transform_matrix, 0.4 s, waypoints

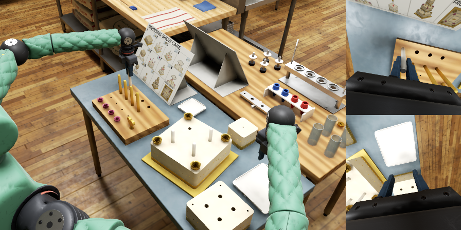R 701 -587 232, 1 0 -100, -35 -94 -1, 49. L 946 254 147, 0 0 -100, -35 -94 0, 14. Base. Camera -151 -743 1151, 63 41 -66, 56 -83 1
right matrix: 0.937 -0.350 0.009 0.701 -0.350 -0.937 0.005 -0.587 0.007 -0.008 -1.000 0.232; gripper: 0.049
left matrix: 0.936 -0.352 0.002 0.946 -0.352 -0.936 -0.002 0.254 0.003 0.001 -1.000 0.147; gripper: 0.014
base: 0.000 0.000 0.000

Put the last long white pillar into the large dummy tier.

right matrix: 0.937 -0.350 0.009 0.701 -0.350 -0.937 0.006 -0.587 0.007 -0.009 -1.000 0.232
left matrix: 0.936 -0.352 0.003 0.946 -0.352 -0.936 -0.003 0.253 0.004 0.002 -1.000 0.167; gripper: 0.000
